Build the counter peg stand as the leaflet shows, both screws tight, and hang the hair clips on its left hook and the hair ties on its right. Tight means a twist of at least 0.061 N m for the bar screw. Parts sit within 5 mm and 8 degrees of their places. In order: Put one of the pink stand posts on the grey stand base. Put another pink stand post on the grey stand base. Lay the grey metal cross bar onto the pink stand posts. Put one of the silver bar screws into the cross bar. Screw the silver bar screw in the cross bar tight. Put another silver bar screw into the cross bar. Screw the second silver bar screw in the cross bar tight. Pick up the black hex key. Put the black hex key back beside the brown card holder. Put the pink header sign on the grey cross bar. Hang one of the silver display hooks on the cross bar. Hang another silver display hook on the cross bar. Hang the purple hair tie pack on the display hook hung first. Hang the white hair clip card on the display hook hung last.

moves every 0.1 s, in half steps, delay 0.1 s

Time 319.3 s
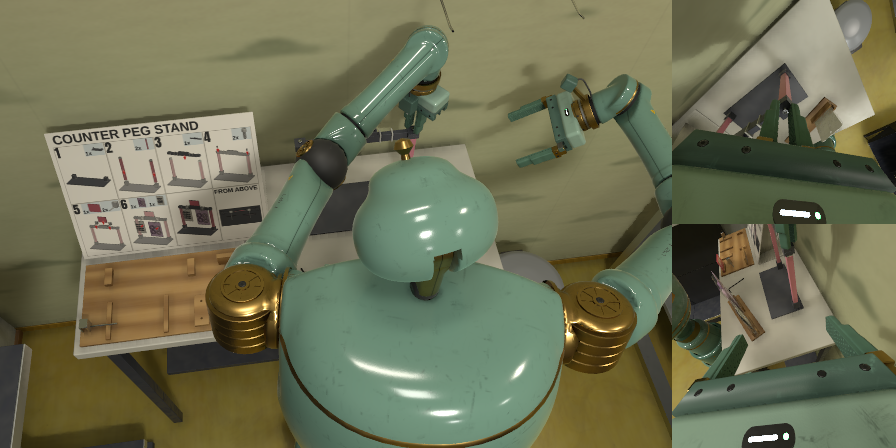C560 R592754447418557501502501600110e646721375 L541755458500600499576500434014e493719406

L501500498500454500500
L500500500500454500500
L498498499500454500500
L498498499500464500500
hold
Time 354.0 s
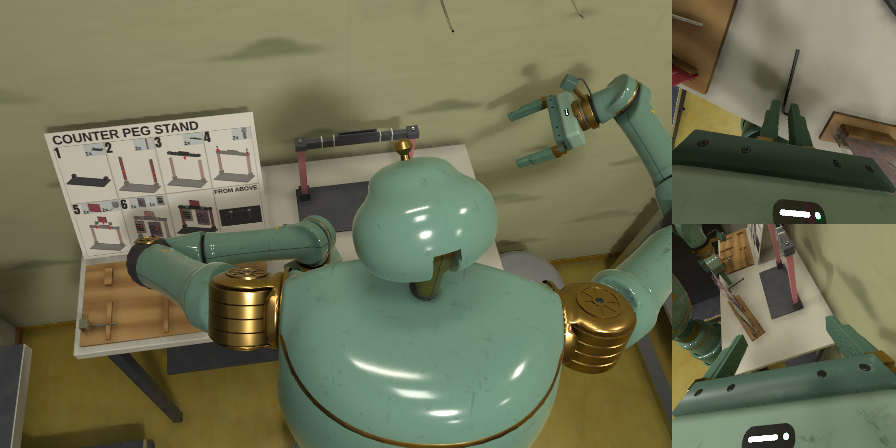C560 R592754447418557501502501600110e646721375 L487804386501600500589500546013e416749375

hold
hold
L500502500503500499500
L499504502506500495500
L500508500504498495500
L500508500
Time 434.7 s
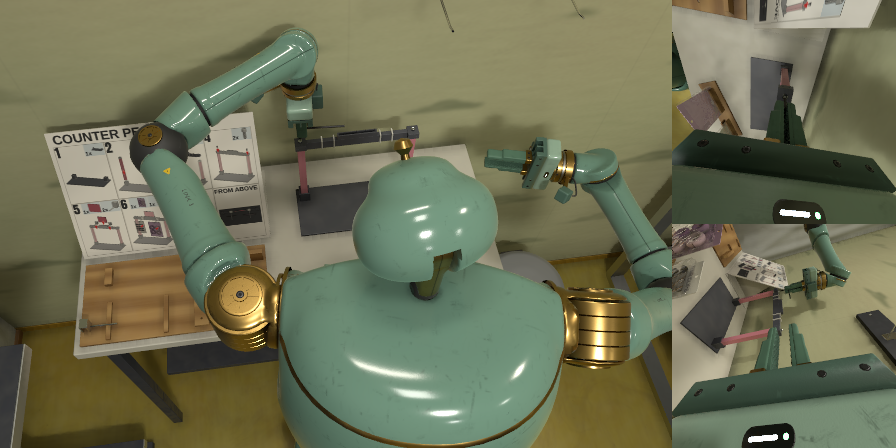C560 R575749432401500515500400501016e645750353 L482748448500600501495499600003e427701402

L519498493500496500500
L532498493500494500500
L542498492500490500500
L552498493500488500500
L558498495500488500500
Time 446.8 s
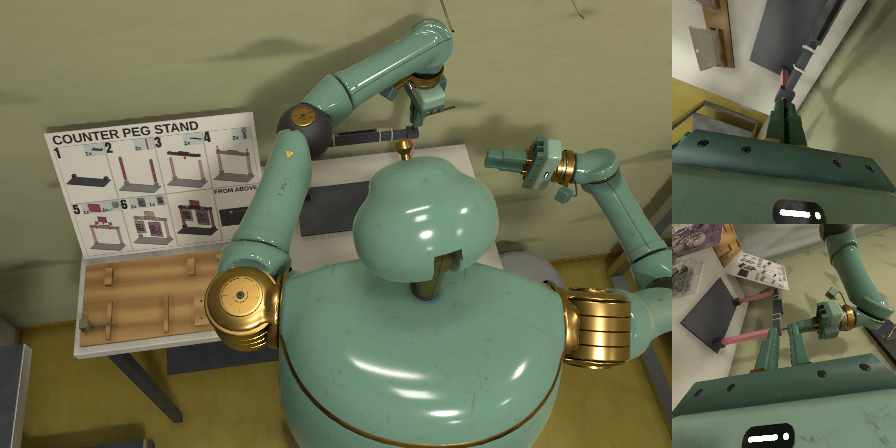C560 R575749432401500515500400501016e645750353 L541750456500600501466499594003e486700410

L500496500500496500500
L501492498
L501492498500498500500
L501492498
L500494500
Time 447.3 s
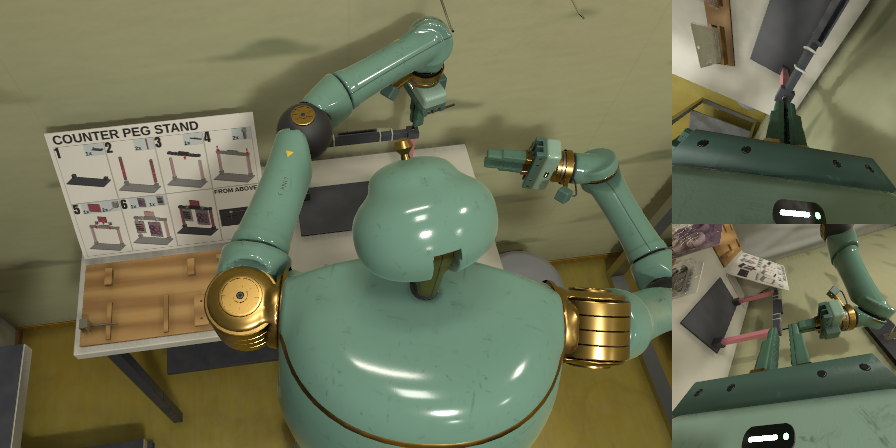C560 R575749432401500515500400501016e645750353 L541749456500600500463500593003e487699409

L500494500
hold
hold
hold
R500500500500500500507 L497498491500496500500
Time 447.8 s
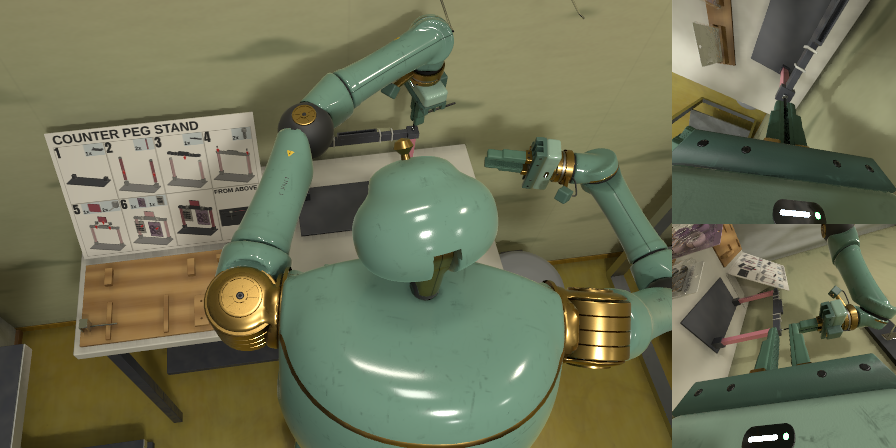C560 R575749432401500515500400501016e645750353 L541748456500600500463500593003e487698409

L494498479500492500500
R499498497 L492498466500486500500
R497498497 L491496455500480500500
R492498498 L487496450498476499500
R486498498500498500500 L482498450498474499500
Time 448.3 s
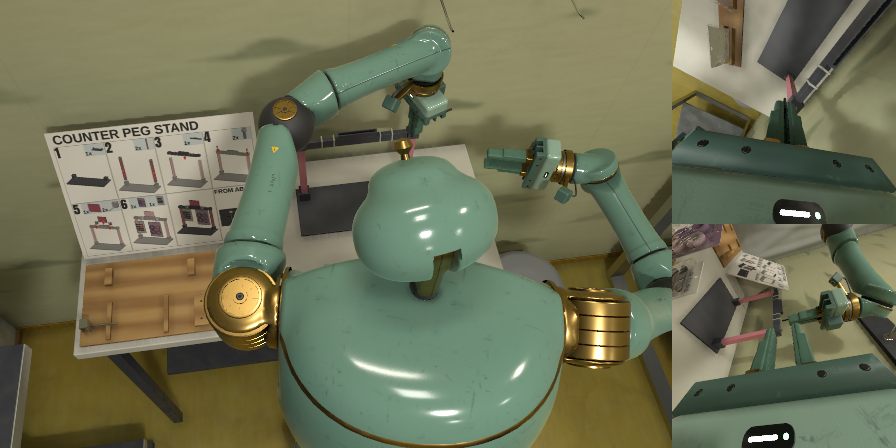C560 R574749432401500515500400501023e645750353 L540748448500600501452499588003e479697411

R476496497 L481498454497472501500e460474500
R468494494500498500500 L480496458497470501500
R464492493500496500500 L481496460498470499500
R461490492500496500500 L480494462498470499500
R457494491500496500500 L480494464498470499500
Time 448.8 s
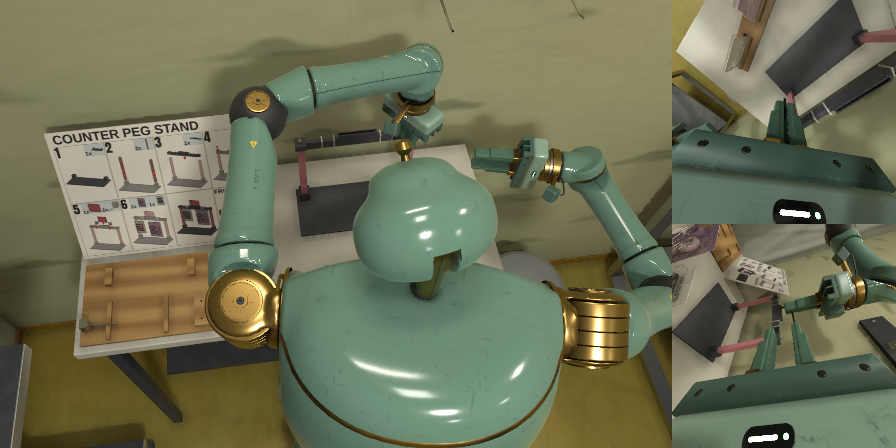C560 R567748431401500513500400501023e643752355 L535747437500600501430499571003e468691411

R456494493500496500500 L479496466500470500500
R458494493500496500500 L479496468500470500500
R457494491500496500500 L477496466498472499500
R457492491500496500500 L475494465498472499500
R456492492500496500500 L475496467499470502500
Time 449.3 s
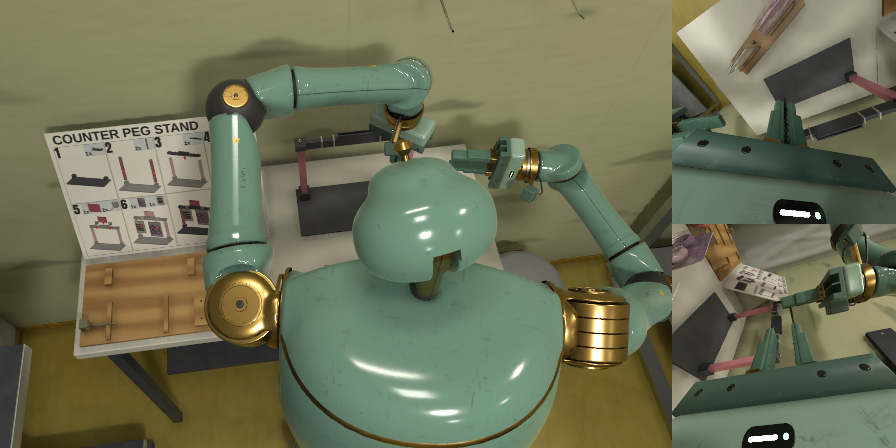C560 R555746429400500509500400501023e640754358 L529746428500600500413500549003e460685409

R456494492500496500500 L473496466499470502500
R458494493500496500500 L469496465500472500500
R457494491501496498500 L467496464498472499500
R457492491501496498500 L465494464498470499500
R457494491500496500500 L463494465500470500500
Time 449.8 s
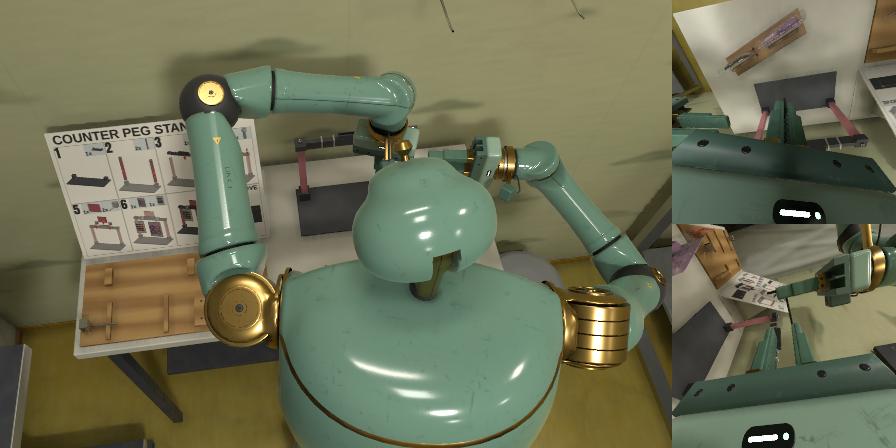C560 R543745428400500505500400501023e635756363 L521746419500600500403500523003e452679406

R458494493502496501500 L463496465500472500500
R456494492502496501500 L466496468499474502500
R456494492500496500500 L470496474499478502500
R459494491500496500500 L477498480500484500500
R458492493500496500500 L483498486498488499500
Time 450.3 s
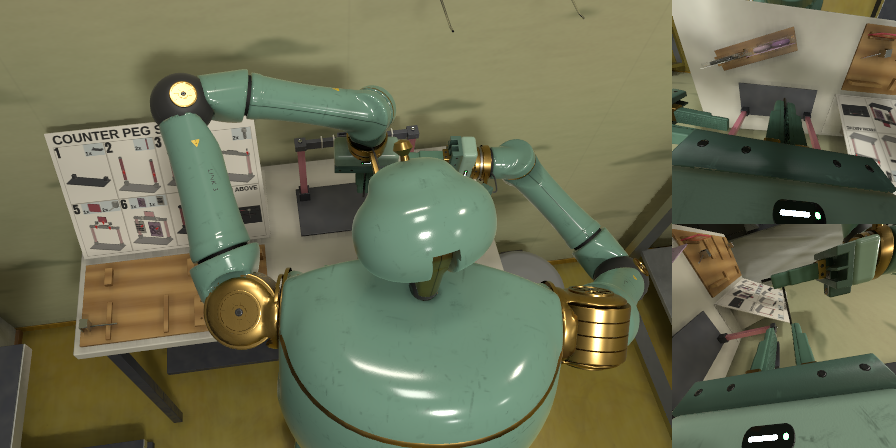C560 R531743426400500501500400501023e629757368 L512745411499600501400499499003e443673402

R458494493500496500500 L492498493
R456494492
R456492492500496500500
R459492491
R463494492500496500500e474496511
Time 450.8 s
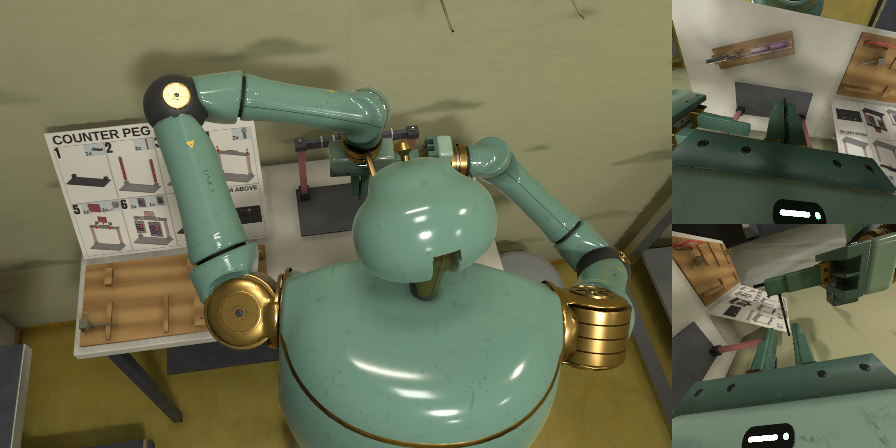C560 R519742424400500497500400501023e623757373 L511744410500600500400500496003e441673400

R466494494 Le497504503
R475496494500498500500
R484498497
R494498498
hold
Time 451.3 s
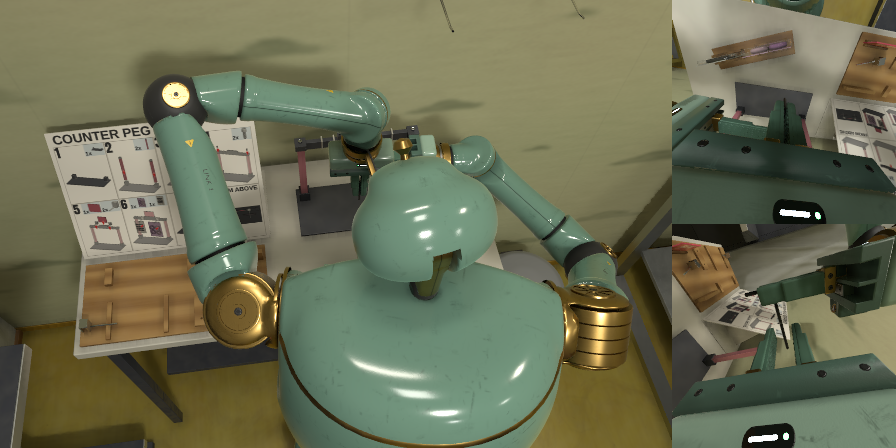C560 R512741423400500495500400501023e617757376 L511745410500600499400500496003e440673401

hold
hold
R494500500
R490502499
R490502499
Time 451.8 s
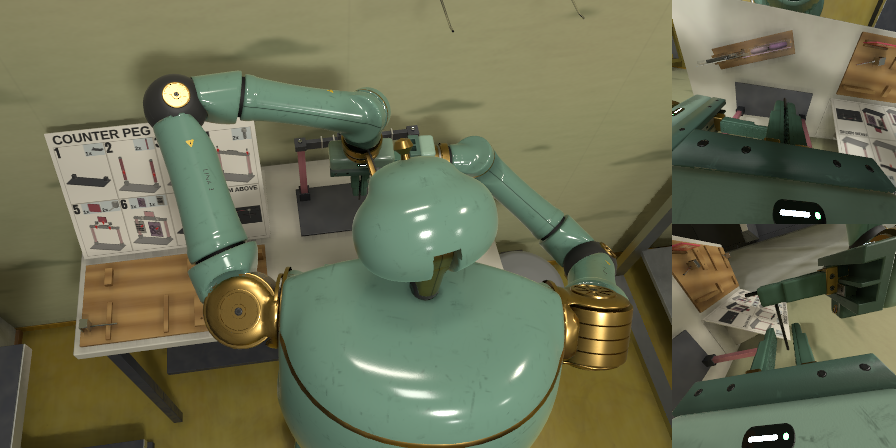C560 R512741423400500495500400501023e617757376 L511745410500600500400500496003e440673401

R490500499
R490500499
R490500497
R494500498
hold
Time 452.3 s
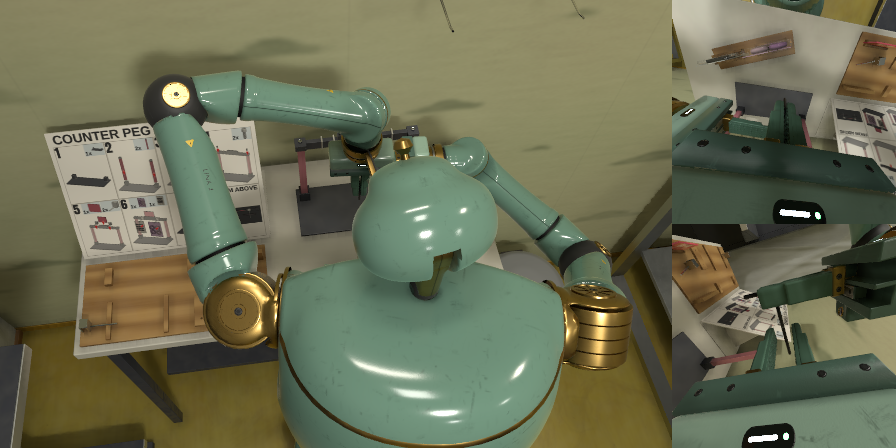C560 R509741423400500495500400501023e615757376 L511745410500600500400500496003e440673401

hold
hold
hold
R501498498501500498478
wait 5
L498498499502500501517
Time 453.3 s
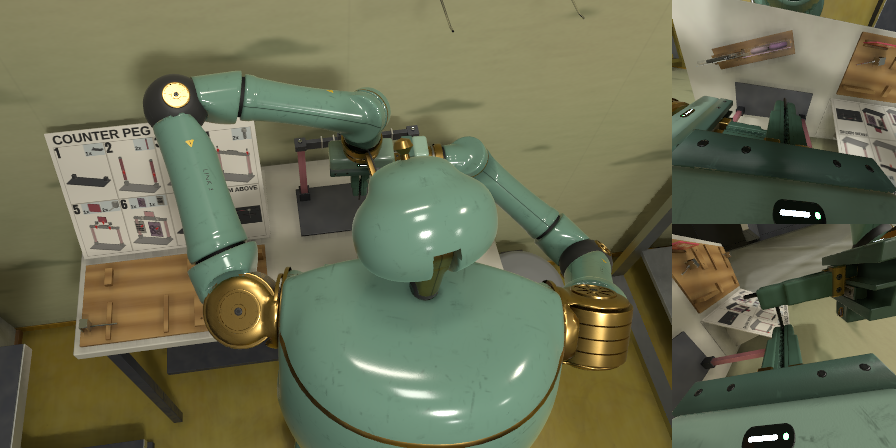C560 R509741423400501495499400501004e615757377 L511745410500600500400500496003e440673401

hold
hold
R500500500 L501500498
hold
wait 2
L500486494
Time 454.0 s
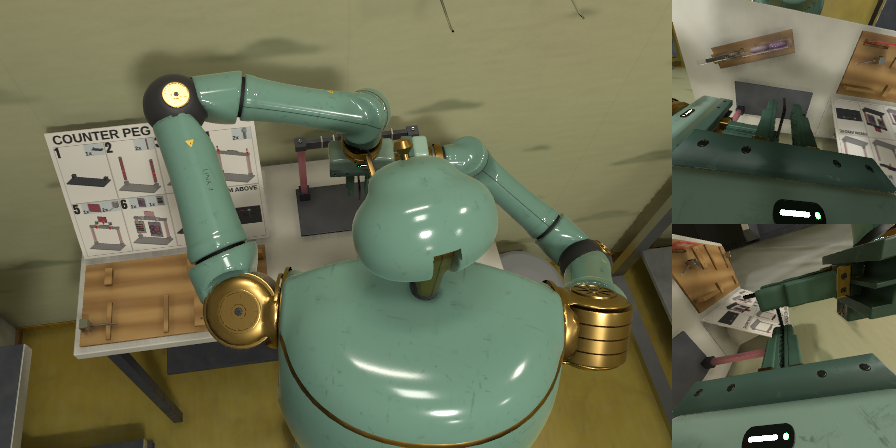C560 R509741423400501495499400501004e615757377 L511745410499600500400499496020e440673401

L499474489
L493472487501506498500
L481476486503512497500
L453488489505516497500
L427500494506522495500
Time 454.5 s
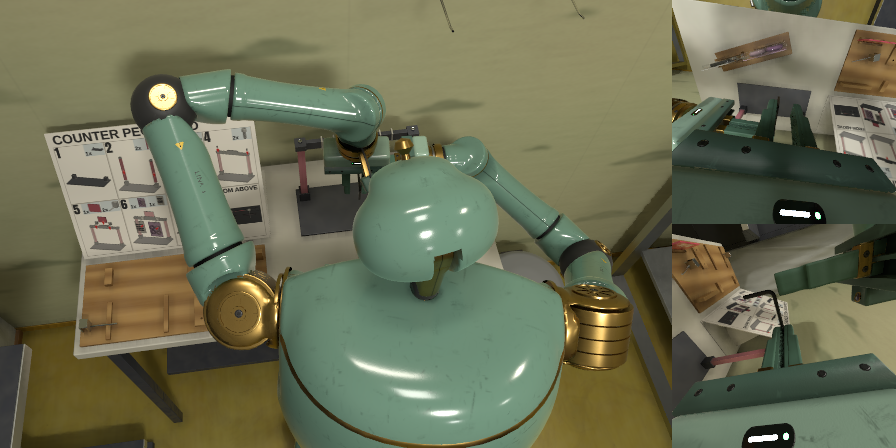C560 R509741423400501495499400501004e615757377 L507739407501600502400501502020e437670398

L414508494506524495500
L414510494506526495500
L425512493506528495500
L433514492508530496500
L440520490508530496500
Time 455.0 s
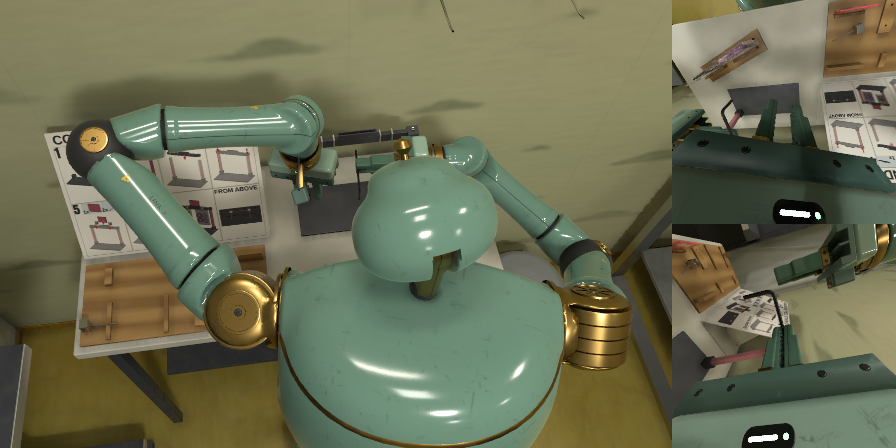C560 R509741423400501495499400501004e615757377 L486741406508599507404506526020e413680386

L443524488508528496500
L443526486508528496500
L447528483508530496500
R497502495501498496500 L451532482506530495500
R494506494502498492500 L454534481506530495500
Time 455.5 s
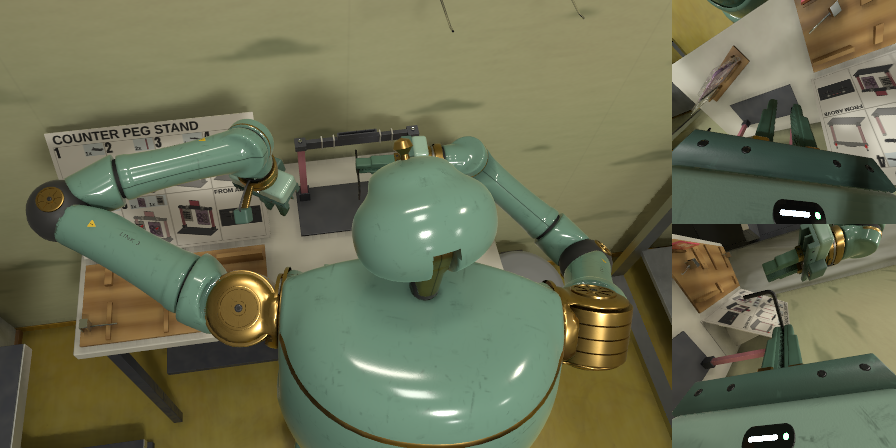C560 R509741423400501495499400500004e615757377 L471749402515598511415507552020e397694369

R488510490504496487500 L454534479508528494500
R485514487506496481500 L457534478508528494500
R481516481508494475500 L460534479508530494500
R481520481507494471500 L463536478506530494500
R481522481507494471500 L464534474506530495500
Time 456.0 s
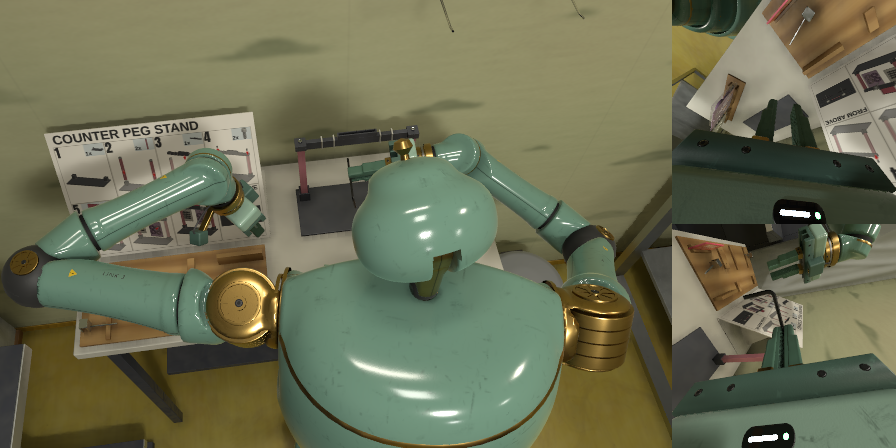C560 R505745419402518491482402495004e616752381 L459758397524596512433508574020e389704347

R481522479507492471500 L465532470508530496500
R481524479509492471500 L467532464508530494500
R483526480509494471500 L467532458508530494500
R483526480507494471500 L468532454508530494500e512524416
R483526480507494471500 L471532451508530494500
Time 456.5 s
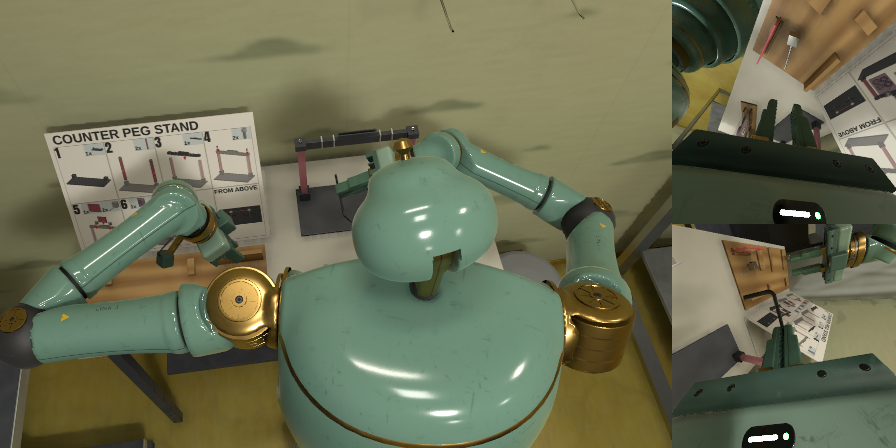C560 R500752414411544488457411486004e614741390 L449768388533594511457505590020e389710326

R483528480509494471500 L475536452508528494500
R483528480509492471500 L481540454508528496500
R485528483509492471500 L489544461508530496500e516516457
R485528483507494471500 L495550469506528495500
R485528481507494471500 L507554479503516497500
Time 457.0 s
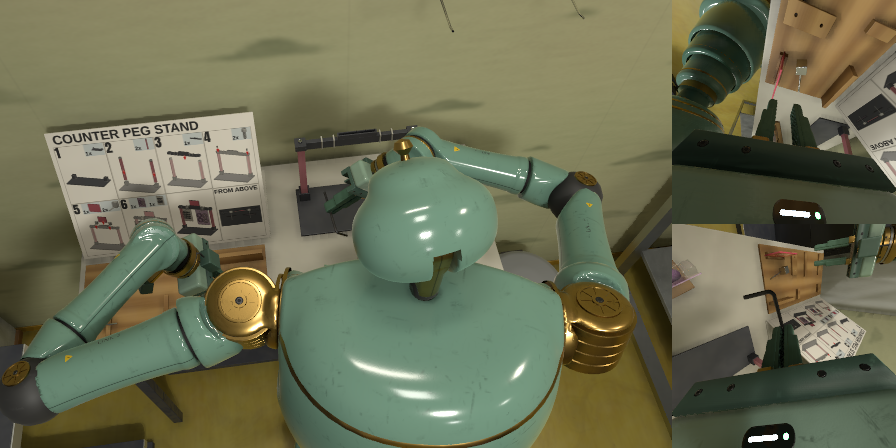C560 R495760409427567487437426476004e606731397 L444779376540591507483500599020e393715308

R485530481509494471500 L519556487e492494518
R485532481509494471500 L521544494e488484532
R487532481509494471500e444470512 L516530497e488482532
R487534481509492471500 L509514499502500501500
R487540481507494471500 L504504499
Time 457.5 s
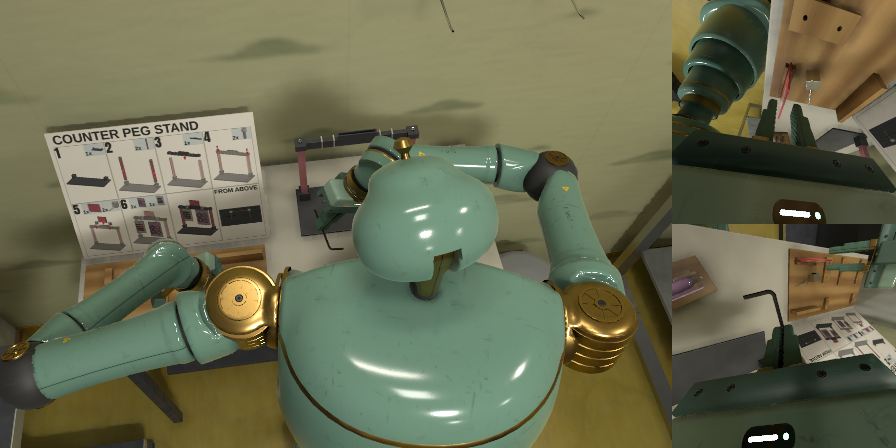C560 R491769404449585489421448467004e593722401 L448791373542591506488499599020e391713313

R487538481507494471500
R488540479509494471500
R488542479509494471500
R488546479509494471500
R486554479509492471500
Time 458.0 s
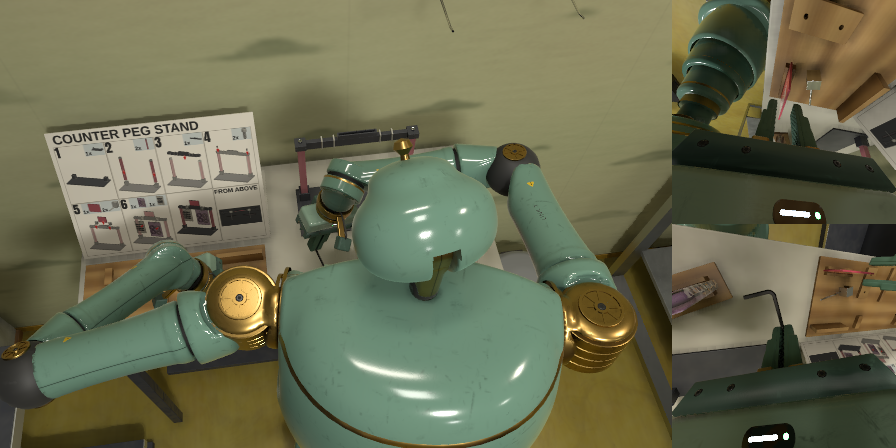C560 R487780399474596493412473460004e575717402 L448791374542591507488498599020e391713313

R484562478508492473500
R486568479508494475500
R491572482507496477500e437542466
R497568489505496483500e464566468
R500558494e486574470
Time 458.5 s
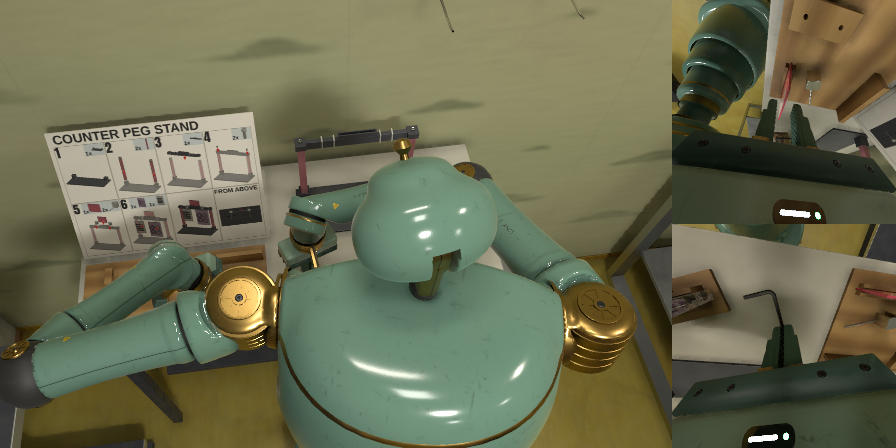C560 R484799394498600498412498453004e556721395 L448791374542591507488498599020e391713313

R501544498503500499500e498558479
R503530499
R501516498
R500504500
hold
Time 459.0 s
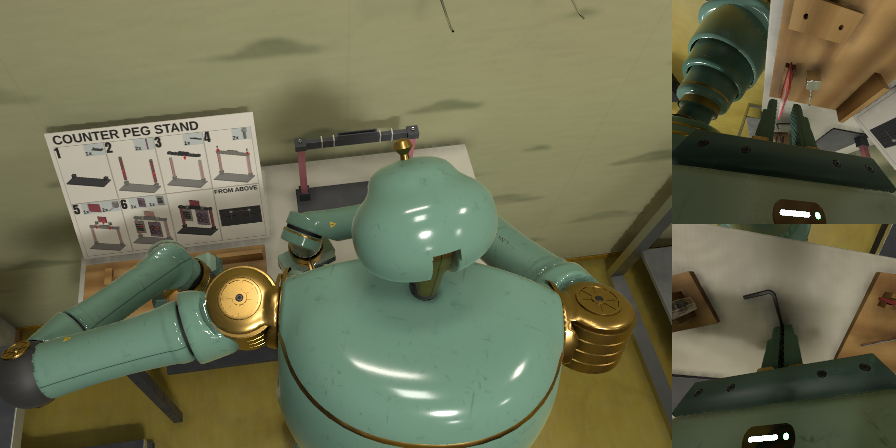C560 R484808394500600500412500453004e554734391 L448791374542591507488498599020e391713313

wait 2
R500500500
R500502500
R500504500
R500506500e499510496
hold
R503504499
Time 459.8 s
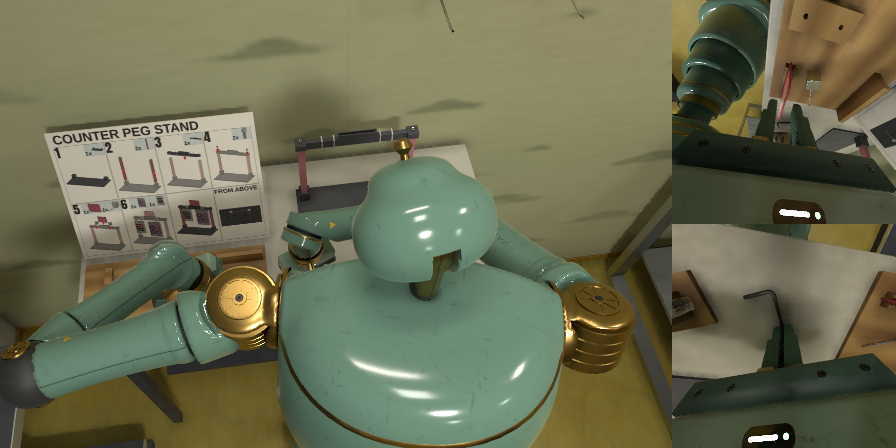C560 R484809394500600500412500453004e554735390 L448791374542591507488498599020e391713313

hold
R500502500
R500502500
R500502500
R500504500e499510496
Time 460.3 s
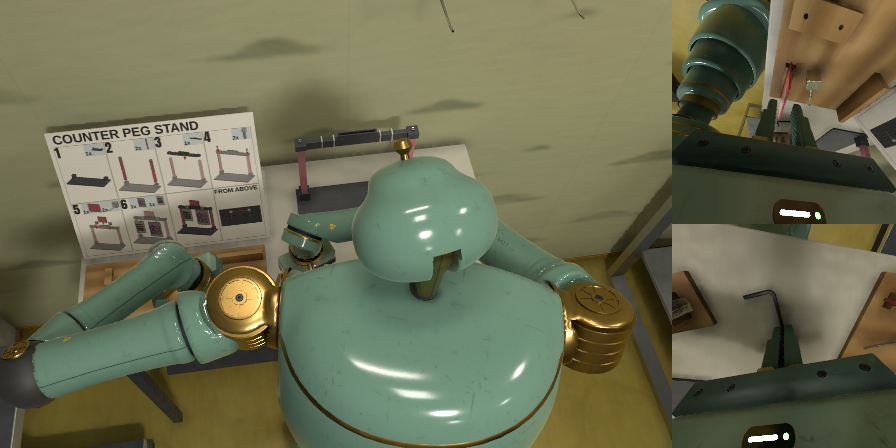C560 R484809394500600500412500453004e554735390 L448791374542591507488498599020e391713313

R500500500
hold
hold
hold
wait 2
R501500498500500500514
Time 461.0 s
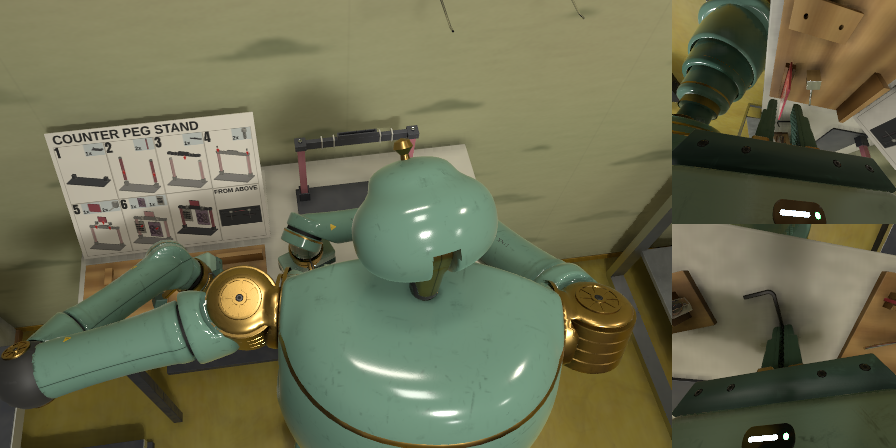C560 R484809394500600500412500453004e554736389 L448791374542591507488498599020e391713313

hold
hold
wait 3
R500488500
R500474500
R500458500
